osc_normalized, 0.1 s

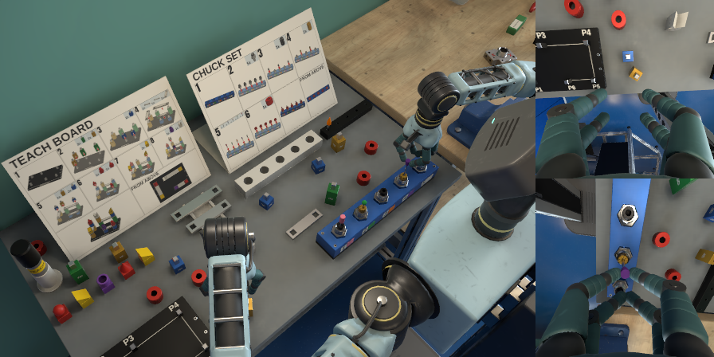R 321 -207 145, 0 0 -100, 99 13 0, 7, tips 18 -11 130, 19 12 130, -19 7 130, -19 -4 130. L 308 361 190, -1 0 -100, -6 -100 0, 44, tips 19 30 131, 19 -30 131, -19 -29 131, -19 30 131. Base. Camera -25 554 1119, 44 -37 -82, -64 -77 0

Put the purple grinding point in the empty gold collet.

[0.000, 0.001, -0.011, 0.000, 0.000, 0.000, 1.00, 0.000, 0.000, 0.000, 0.000, 0.000, 0.000, 0.000, 0.000, 0.000, 0.000, 0.000, 0.000, 0.000, 0.000, 0.000, 0.000, 0.000, 0.000, 0.21, 0.000, 0.000, 0.000, 0.000, 0.000, 0.000, 0.000, 0.000, 0.000, 0.000, 0.000, 0.000, 0.000, 0.000, 0.000]
